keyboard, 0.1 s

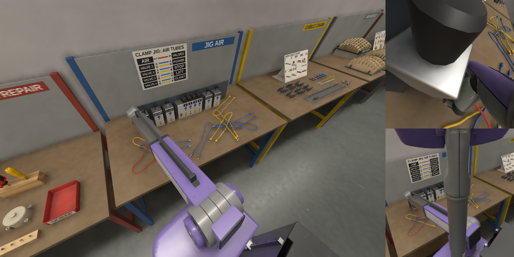R -353 802 745, -32 95 3, 87 29 39, 0, tips 16 37 103, 19 59 104, 7 32 70, -8 29 63, -17 31 56. Base. Camera 838, 0 73 68, 100 0 0

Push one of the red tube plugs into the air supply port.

> i1 q1
